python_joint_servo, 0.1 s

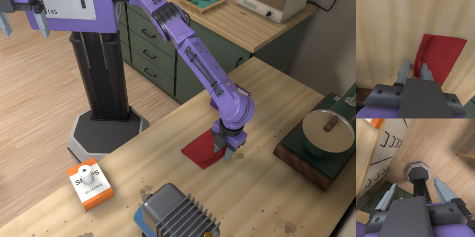R joints 148 15 62 92 113 102 -152, 419 -12 322, 0 0 -100, 0 -100 0, 94. L joints 99 24 -28 30 50 -85 -59, 595 565 26, -1 0 -100, -73 -69 1, 32. Torso joints 749. Camera 1099 400 763, -66 2 -75, -2 100 4
right.servo_j([2.576, 0.254, 1.077, 1.607, 1.977, 1.776, -2.648])
right.gripper.move(0.094)
left.servo_j([1.725, 0.425, -0.497, 0.517, 0.881, -1.480, -1.035])
left.gripper.move(0.032)
torso.move(0.749)

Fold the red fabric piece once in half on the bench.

right.servo_j([2.577, 0.257, 1.077, 1.611, 1.977, 1.776, -2.647])
left.servo_j([1.779, 0.435, -0.496, 0.509, 0.875, -1.542, -1.009])
left.gripper.move(0.039)
